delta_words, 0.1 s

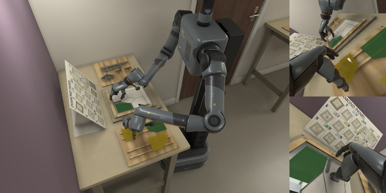R -193 1027 946, -25 97 -7, -93 -26 -25, 37, tips 17 10 123, 27 83 125, 6 44 75, -13 41 66. L -81 1011 680, -11 99 -2, 38 2 -92, 96, tips 17 9 123, 29 -103 124, 6 -104 124, -13 -40 66. Base. Camera 1061, 0 73 68, 100 0 0

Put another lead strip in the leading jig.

R left 20 near 4 tipaway 0 close 1t500500500i500500500m500500500r500500500 L right 0t500500500i500500500m500500500r500500499 B500500500
